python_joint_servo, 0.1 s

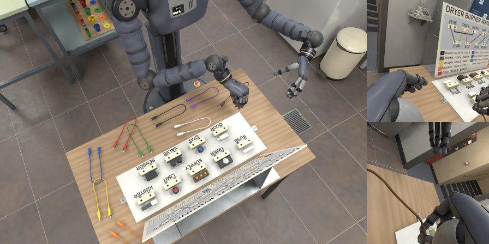R joints 21 6 -52 107 -11 -72 10, 503 49 76, 40 -16 -90, 74 64 21, 1, tips 15 35 124, 16 57 126, 6 44 68, -10 41 60, -21 41 54. L joints 17 32 2 88 88 -74 -1, 539 236 140, -15 -79 -59, -96 25 -9, 96, tips 15 12 123, 21 -106 124, 4 -106 125, -13 -107 122, -28 -104 102. Torso joints 765. Camera 941 -442 1131, -42 20 -89, 51 86 -4
right.servo_j([0.368, 0.098, -0.903, 1.875, -0.190, -1.255, 0.180])
right.gripper.move(0.001)
right.move_thumb(0.015, 0.035, 0.124)
right.move_index(0.016, 0.057, 0.126)
right.move_middle(0.006, 0.044, 0.068)
right.move_ring(-0.010, 0.041, 0.060)
right.move_little(-0.021, 0.041, 0.054)
left.servo_j([0.293, 0.552, 0.040, 1.540, 1.537, -1.288, -0.010])
left.gripper.move(0.096)
left.move_thumb(0.015, 0.012, 0.123)
left.move_index(0.021, -0.106, 0.124)
left.move_middle(0.004, -0.106, 0.125)
left.move_ring(-0.013, -0.107, 0.122)
left.move_little(-0.028, -0.104, 0.102)
torso.move(0.765)

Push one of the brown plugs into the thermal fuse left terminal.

right.servo_j([0.406, 0.109, -0.860, 1.853, -0.099, -1.248, 0.266])
right.move_thumb(0.016, 0.042, 0.123)
right.move_index(0.016, 0.051, 0.125)
right.move_middle(0.006, 0.044, 0.067)
right.move_little(-0.021, 0.040, 0.055)
left.servo_j([0.294, 0.551, 0.039, 1.539, 1.536, -1.287, -0.010])
